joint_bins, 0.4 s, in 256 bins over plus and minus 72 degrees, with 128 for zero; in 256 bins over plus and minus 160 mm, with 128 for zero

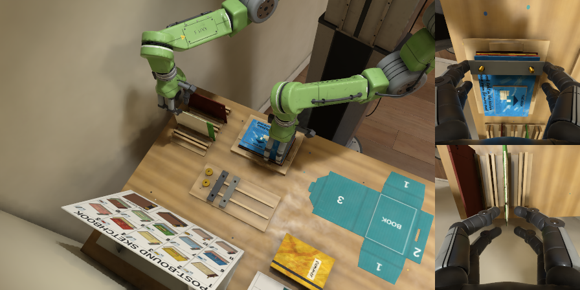R joints 14 -21 76 47 135 127 109, 473 -294 151, 0 0 -100, 98 21 0, 20, tips 19 -18 146, 18 18 147, -18 18 146, -18 -18 147. L joints -35 -19 28 92 135 127 1, 340 16 55, 0 0 -100, 98 21 0, 104, tips 19 59 148, 18 -62 147, -18 -67 147, -18 68 147. Torso joints 841. Base. Camera 779 252 1014, -28 -36 -89, -66 75 -9

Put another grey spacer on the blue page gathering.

128 128 128 128 128 128 128 40 128 128 128 128 128 128 128 128 128 128 128 128 128 129 125 126 131 123 131 181 128 128 128 128 128 128 128 128 128 128 128 128 128 128 128 128
